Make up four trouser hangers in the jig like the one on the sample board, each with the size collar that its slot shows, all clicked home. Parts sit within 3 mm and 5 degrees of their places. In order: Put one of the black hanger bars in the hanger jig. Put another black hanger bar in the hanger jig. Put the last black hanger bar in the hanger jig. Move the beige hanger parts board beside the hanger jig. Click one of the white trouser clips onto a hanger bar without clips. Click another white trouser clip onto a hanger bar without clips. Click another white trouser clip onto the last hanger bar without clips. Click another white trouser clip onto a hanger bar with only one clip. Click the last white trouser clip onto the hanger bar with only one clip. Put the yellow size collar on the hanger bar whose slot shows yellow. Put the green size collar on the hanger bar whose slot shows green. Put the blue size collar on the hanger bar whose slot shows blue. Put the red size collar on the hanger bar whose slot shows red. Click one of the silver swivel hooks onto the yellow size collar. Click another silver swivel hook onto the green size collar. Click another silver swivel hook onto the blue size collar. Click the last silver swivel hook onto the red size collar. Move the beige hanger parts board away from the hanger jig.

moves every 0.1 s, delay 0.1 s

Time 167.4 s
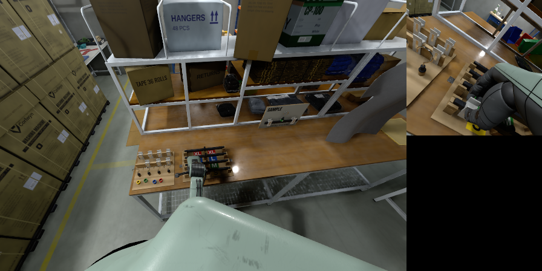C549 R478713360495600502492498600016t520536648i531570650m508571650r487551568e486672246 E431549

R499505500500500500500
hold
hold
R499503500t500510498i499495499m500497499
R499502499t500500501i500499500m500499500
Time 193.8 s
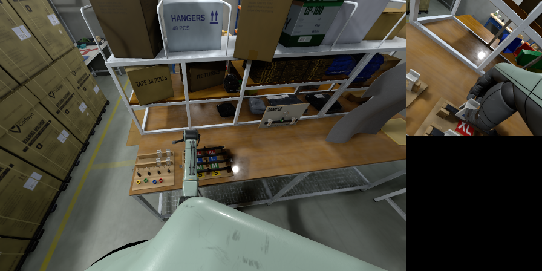C549 R472700403502600502489498599017t519535648i530571650m508571650r487551567e484659289 E431549

R498504499
R499507499t502527491
R499506500
hold
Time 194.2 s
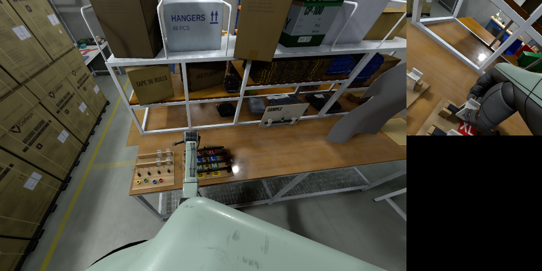C549 R472702403501600504488496599017t519535648i530571650m508571650r487551567e484660288 E431549

hold
hold
R500509499
R501519499
R500522499
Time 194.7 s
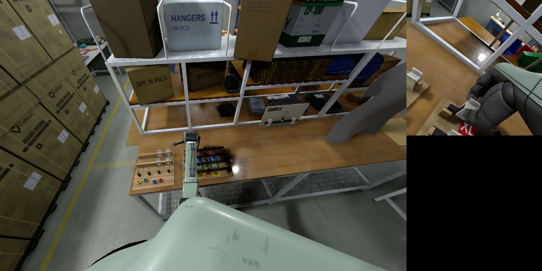C549 R472705403501600503488497599017t519535648i530571650m508571650r487551567e484660287 E431549

R500519500
R500516499
R500513499
R500508499
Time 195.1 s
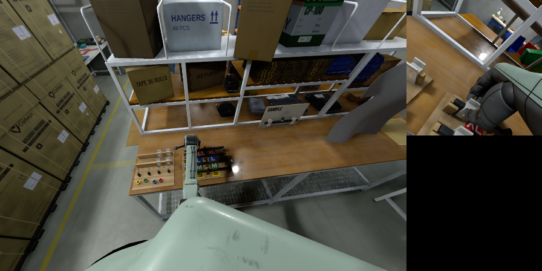C549 R472712403501600504488496599017t519535648i530571650m508571650r487551567e484660287 E431549

R500508498
R500508499
hold
Rt501521494i499490496m500490496
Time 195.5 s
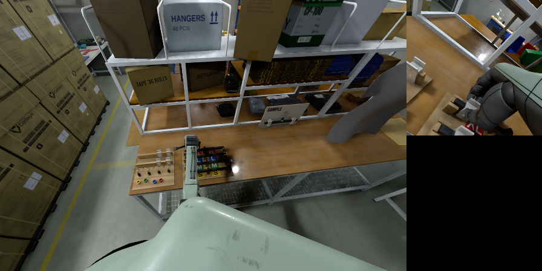C548 R472712403501600504488496599016t519535648i530570650m508571649r487551567e484660287 E431549

R500504498t500507499i500496499m500497499
R500500498t500499500i500501500m499500500
R500500499m499500500
Ri499500500m500500499
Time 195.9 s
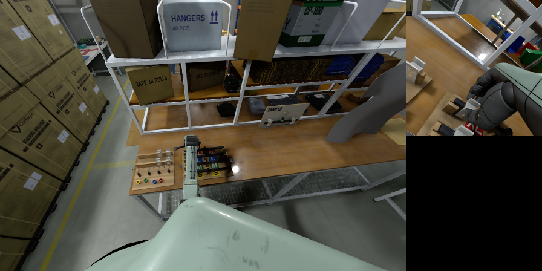C549 R472712403501600504488496599020t519533649i531572650m507572650r487551567e484660286 E431549

Rt500500499i500501500m500501500
Rt500498500i500503500m500503500
Rt500494500i500509500m500509500r500499504
R500496500i500510499m501510499r500499506
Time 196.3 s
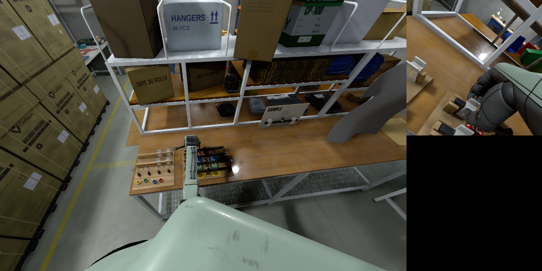C549 R472712403501600504488496599024t519532648i530574650m507575650r487551567e485660286 E431549

R500485501t500497500i500506500m501506500r500499506
R496475500t501501500r500499507
R486468494t501502500r500499506
R474469488r500499505
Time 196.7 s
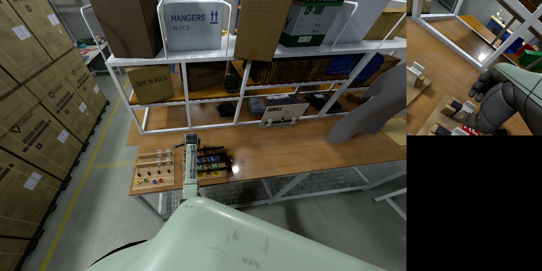C549 R470704402501600504488496599035t519529648i530582650m508583650r487550576e483660286 E431549

R462477484t500501500
R455484482499501500500r500499501
R453489480
R454493480499500500500
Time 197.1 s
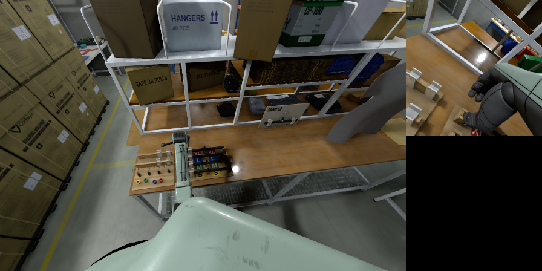C549 R453694395501600504489496599034t520530648i530582650m508582650r487548580e477662283 E431549

R454498481
R454502482499500500500
R454507480
R456514479499500500500
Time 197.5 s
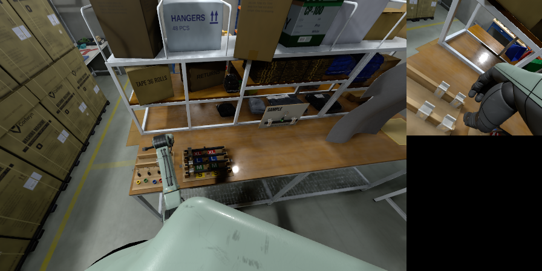C549 R433694387501600503489497599034t520530648i530582650m508582650r487548580e470663279 E431549

R465521483
R476525488499500500500
R489523494
R498516498
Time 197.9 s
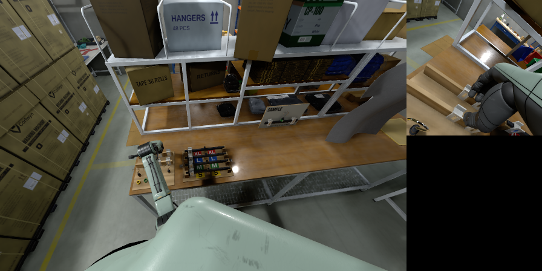C549 R419704380502600502490499599033t520530648i530582650m508582650r487548580e467664275 E431549

R500507499
hold
R500500499
hold
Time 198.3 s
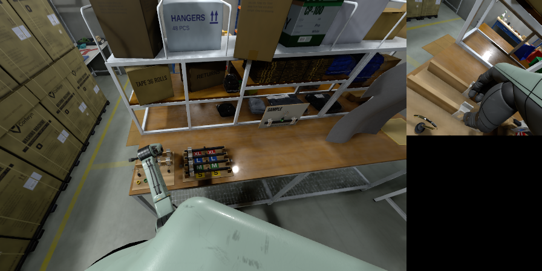C549 R419707380502600502489499599033t520530648i530582650m508582650r487548580e467664275 E431549

hold
R500507501i500498500m500499500
R500514502t500504500i500495500m500496500
R500517501i500494500m500495500
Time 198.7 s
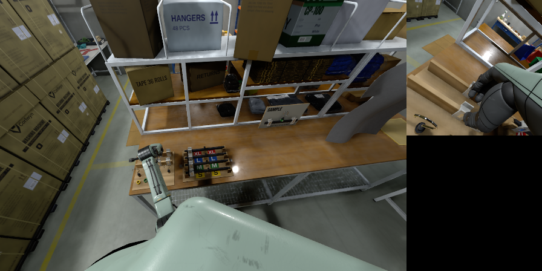C549 R419709380502600501489499599033t520530648i530581650m508582650r487548580e467664275 E431549

R500515501t500504500i500494500m500495500
R500509500t500504500i500494500m500495500
Ri500494500m500495500
R500500500t500499500i500494500m500495500
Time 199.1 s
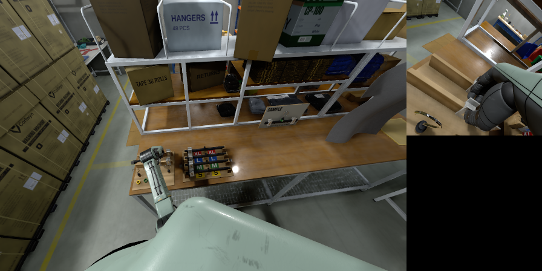C549 R419714380502600501489499599021t520534649i530574650m508575650r487548580e467664274 E431549

Rt500501500i500498499m500499500
Rt501512497i499495498m499496498r500500499
Rt502523493i499491496m499492496r500500496
Rt503529490i498487495m499489494
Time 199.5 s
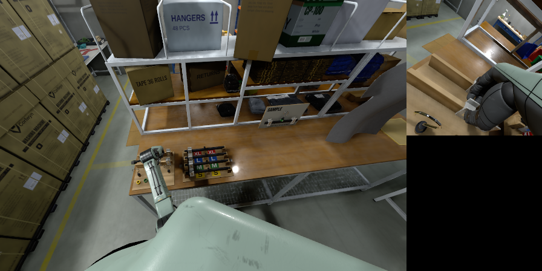C549 R419714380502600502489499599019t519535649i530572650m508573650r487548579e467664274 E431549

Ri498486495r500500496
R500498500m499488495r500500497
R500489500r500500497
R500477500r500501497
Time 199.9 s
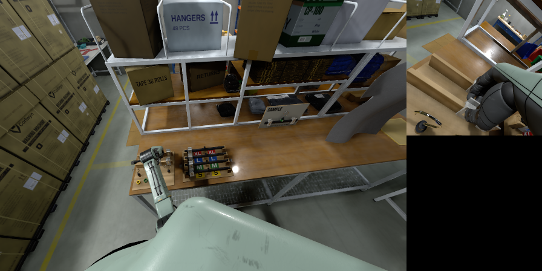C549 R419713380502600502489499599017t520536648i531572650m508573649r487548574e467664274 E431549

R501464500
R505455500i497485495m500488495r500501497
R522460499
R539470498r500501497
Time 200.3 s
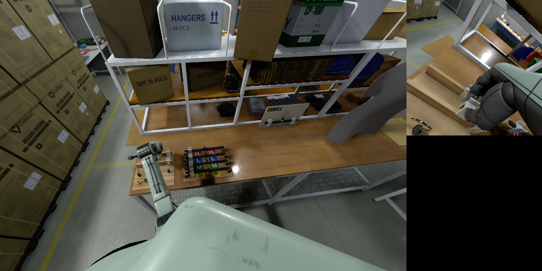C549 R421697380501600502489498599017t520536648i530572650m508573649r487549570e468664276 E431549

R549480497
R553486495
R554491494r500502499
R553493495
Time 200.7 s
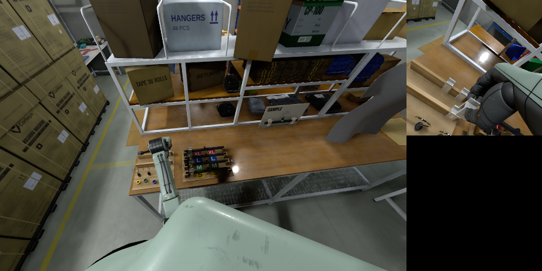C549 R442688378501600502489498599017t520536648i530572650m508573649r487550568e476666273 E431549

R552495494
R552495493
R552497492
R553499492
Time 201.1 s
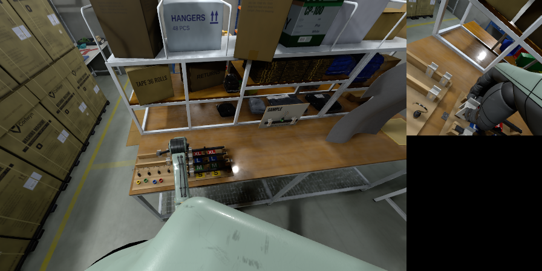C549 R466686375501600502489498599017t520536648i530572650m508573649r487552567e484668269 E431549

R553500493
R553500495
R553501495
R553502495
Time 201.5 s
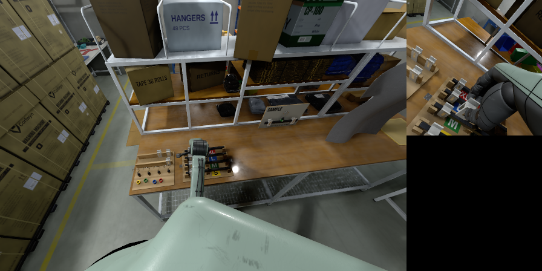C549 R490686372501600502489498599017t520536648i530572650m508573649r487552567e490668267 E431549

R553503495
R553504494
R551507493
R549512493
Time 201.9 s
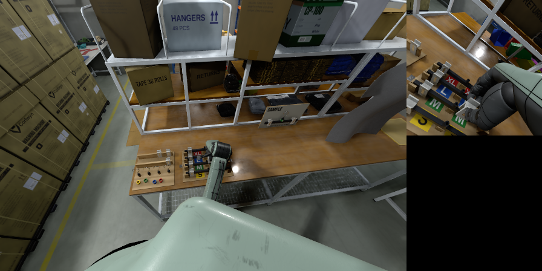C549 R513688369501600502489498599017t520536648i530572650m508573649r487552567e497668267 E431549

R543517495
R535520498
R521520499
R509517499
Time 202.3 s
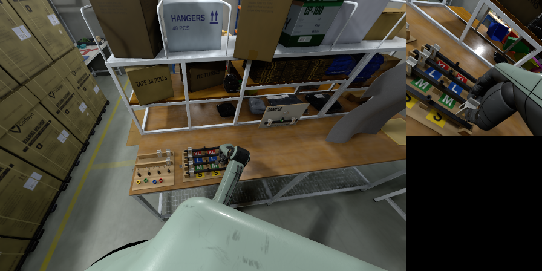C549 R531696367501600502489499599017t520536648i530572650m508573649r487552567e502667267 E431549

R501510499
R499503500
hold
hold
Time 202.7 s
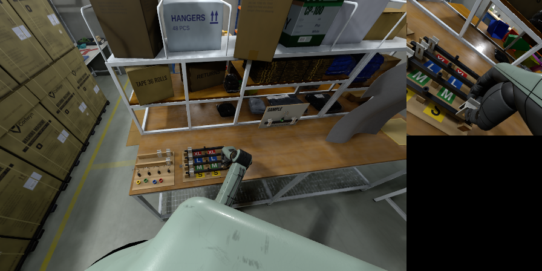C549 R532699367502600502489499599017t520536648i530572650m508573649r487552567e502667266 E431549

R501502499502501501500
R502504498503501502500
R501507497
R501509498
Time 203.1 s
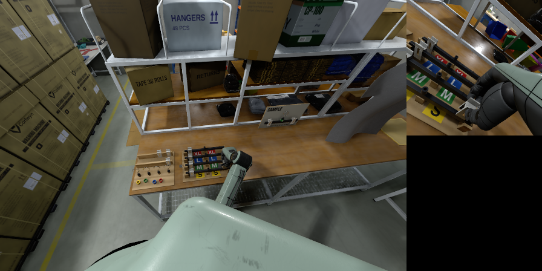C549 R532701367500600504490496599017t520536648i530572650m508573649r487552567e501668264 E431549

R500506500
hold
hold
hold
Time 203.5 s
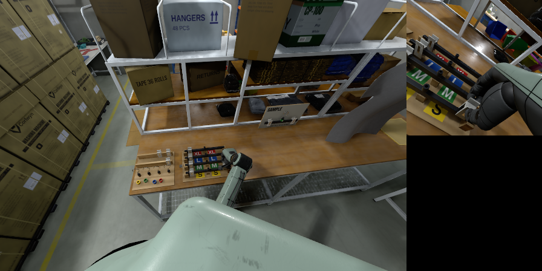C549 R532703366500600504490496599017t520536648i530572650m508573649r487552567e501668264 E431549

R500508500500499500500
R500517500501499500500
R500521499
R500520499
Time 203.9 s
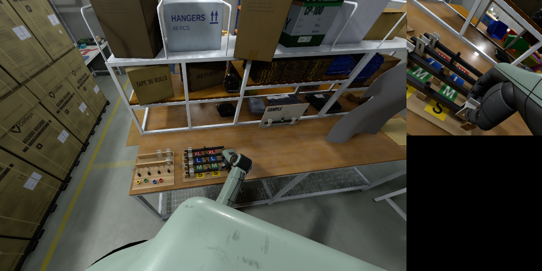C549 R532708366500600505489495599017t520536648i530572650m508573649r487552567e500668263 E431549

R500517499
R500513499
R500510499
hold
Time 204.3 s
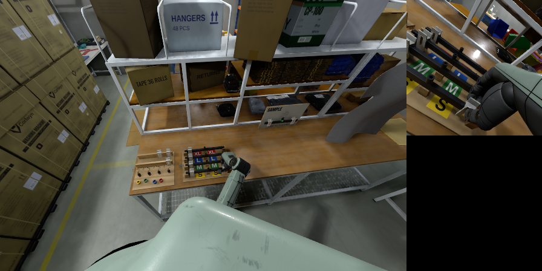C548 R533712367500600506489494599016t520537648i530572650m508572649r487552567e500669263 E431549

hold
R500505500t501513497i499492498m500494498
R500502501t500501500i500500501m500500501
R500501501t500499500i500501500m500501500
